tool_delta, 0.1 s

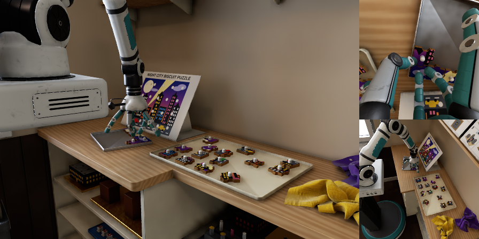R -176 314 1110, 0 100 0, 24 0 97, 23, tips 0 -20 146, 104 -34 136, 11 16 146, -11 16 146, -106 -35 135. Base. Camera 371, 0 23 97, 100 0 0

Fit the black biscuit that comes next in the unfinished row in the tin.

R465496485500500500501t500500500i508498494m500501500r500500500l494498495 B500500500
